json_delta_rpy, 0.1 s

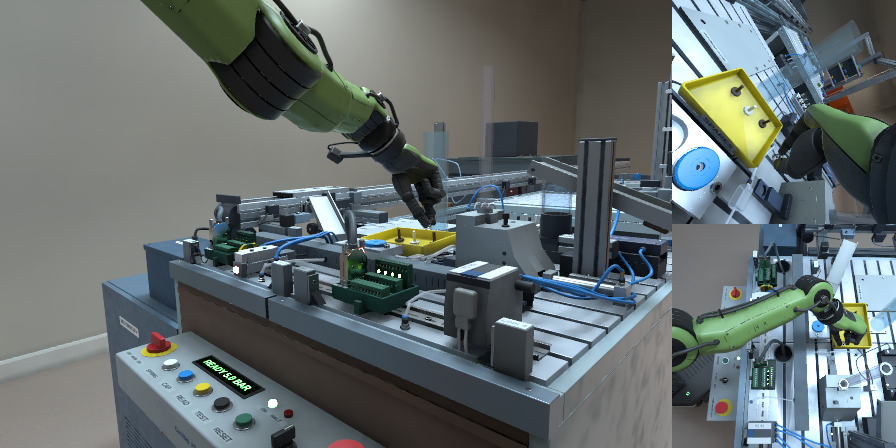R 501 -604 860, -20 -32 -92, 78 -63 5, 1, tips 15 35 124, 16 57 126, 7 45 64, -10 42 58. Camera -303 -473 980, 99 4 -15, 4 -100 -3

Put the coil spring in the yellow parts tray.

{"arm": {"position": {"x": 7.2, "y": 2.3, "z": -0.6}, "rotation": {"roll": -0.5, "pitch": -0.2, "yaw": 1.9}, "grip": 0.00}}
